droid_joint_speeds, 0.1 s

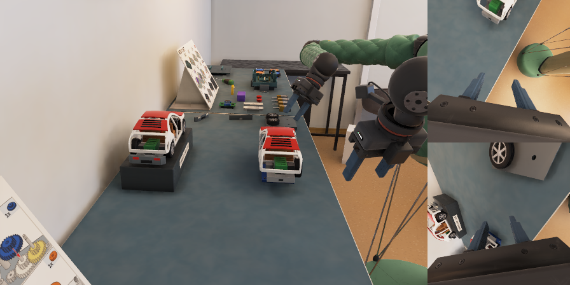R joints 82 38 -87 141 -129 75 -21, 542 38 943, 44 41 -80, -65 -47 -60, 45. L joints 101 124 -86 129 114 -88 -53, 337 632 1025, 22 -38 -90, -87 -50 0, 60. Torso joints 595. Camera 418 1312 1336, 29 -88 -38, -95 -32 1

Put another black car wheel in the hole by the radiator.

[-0.15, 0.29, 0.22, -0.04, 0.26, -0.25, 0.23, 0.56, 0.00, 0.00, 0.00, 0.00, 0.00, 0.00, 0.00, 0.46, 0.000]
